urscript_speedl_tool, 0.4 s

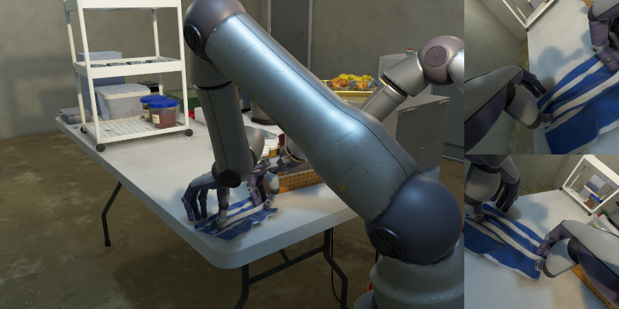R 66 465 962, -9 100 -2, -73 -5 68, 13, tips 17 38 136, 24 64 137, 5 71 137, -13 64 134. L -68 463 879, -9 100 -1, 67 5 -74, 49, tips 17 -19 137, 26 -85 138, 5 -85 138, -15 -85 133. Camera 481, -1 32 95, 100 3 0

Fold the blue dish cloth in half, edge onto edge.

speedl(in_tool([0.004, 0.002, -0.030, 0.02, -0.02, 0.00]), a=5) # right
rq_move(218) # right
set_thumb([0.000, -0.003, -0.001]) # right
set_index([0.000, 0.000, 0.000]) # right
set_middle([0.000, 0.000, 0.000]) # right
set_ring([0.000, 0.000, 0.000]) # right
speedl(in_tool([-0.002, 0.000, -0.030, -0.07, 0.01, -0.02]), a=5) # left
rq_move(146) # left
set_thumb([-0.003, -0.013, -0.003]) # left
set_index([0.001, 0.005, -0.001]) # left
set_middle([0.000, 0.002, -0.001]) # left
set_ring([0.000, 0.014, 0.000]) # left
